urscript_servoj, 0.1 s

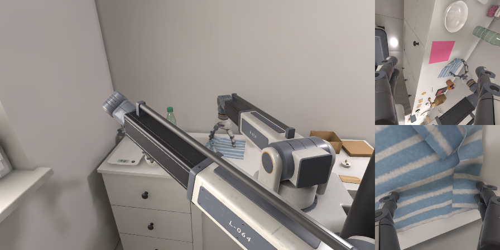R joints 69 85 167 1 -83 -42, 267 -723 818, 3 -2 -100, 89 -45 4, 126, tips 0 -75 145, 12 71 147, -12 71 147. L joints -35 102 232 33 -92 139, 521 -327 1039, -21 -52 -83, 23 -85 47, 126, tips 0 75 145, 12 -74 147, -12 -74 147. Torso joints 601. Camera 242 363 1478, 18 -87 -46, -98 -18 -5
servoj([1.2062, 1.4883, 0.167, 0.0210, -1.4569, -0.7398]) # right
rq_move(0) # right
set_thumb([0.000, -0.075, 0.145]) # right
set_index([0.012, 0.071, 0.147]) # right
set_middle([-0.012, 0.071, 0.147]) # right
servoj([-0.6172, 1.7741, 0.232, 0.5717, -1.6092, 2.4347]) # left
rq_move(0) # left
set_thumb([0.000, 0.075, 0.145]) # left
set_index([0.012, -0.074, 0.147]) # left
set_middle([-0.012, -0.074, 0.147]) # left
set_torso([0.601])

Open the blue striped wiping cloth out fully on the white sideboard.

servoj([1.2076, 1.4864, 0.166, 0.0255, -1.4506, -0.7414]) # right
rq_move(4) # right
set_thumb([0.000, -0.070, 0.147]) # right
